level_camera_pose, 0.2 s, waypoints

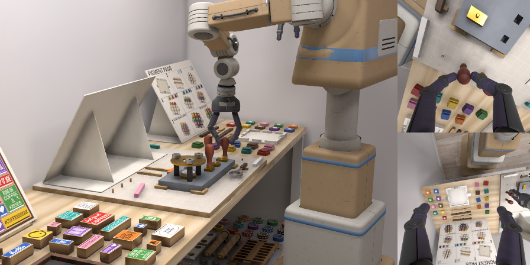R 318 139 2070, 0 100 0, -56 0 -83, 126, tips 0 -74 146, 0 74 147. L 89 462 1830, 0 100 0, -99 0 -14, 24, tips 0 21 146, 0 -20 147. Base. Camera 540, 0 23 97, 100 -1 0
R579535767500600500444500417126t500500500i500500500 L522615708500600500401500486024t500500500i500500500 B500500500

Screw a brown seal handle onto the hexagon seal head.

L522615707500600500401500486006t500485494i500523490
